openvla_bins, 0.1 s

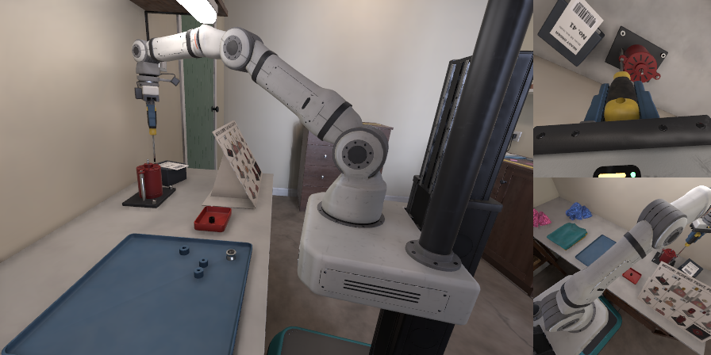R -410 -198 882, -7 95 31, 49 30 -82, 31. Base. Camera 1164, 6 -95 -31

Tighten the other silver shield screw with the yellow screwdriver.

128 128 128 130 99 119 51 128 128 128
